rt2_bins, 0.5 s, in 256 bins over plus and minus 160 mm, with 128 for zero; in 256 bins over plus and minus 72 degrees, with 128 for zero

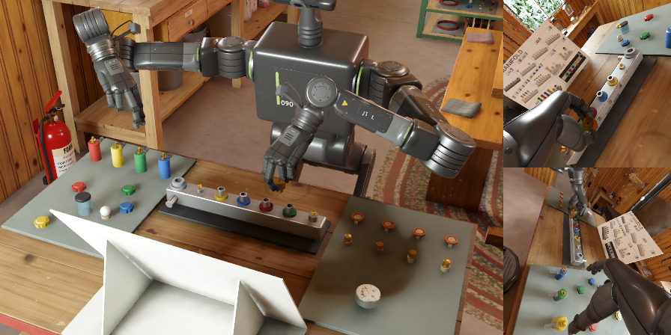R 438 -340 179, 0 0 -100, 50 86 0, 96, tips 15 -12 123, 23 106 124, 6 106 125, -10 40 66, -21 39 60. L 467 69 100, -1 0 -100, -90 43 0, 20, tips 15 -28 124, 24 -63 126, 7 -63 125, -10 -42 56, -22 -42 51. Base. Camera 1540 442 896, -77 -32 -56, -38 92 0

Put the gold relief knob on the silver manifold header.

0 128 128 128 128 128 128 0 128 128 128 128 128 128 128 128 128 128 128 128 128 128 128 149 35 139 128 128 133 242 128 128 128 128 128 128 128 128 128 128 128 128 128 128 128 128 128 128
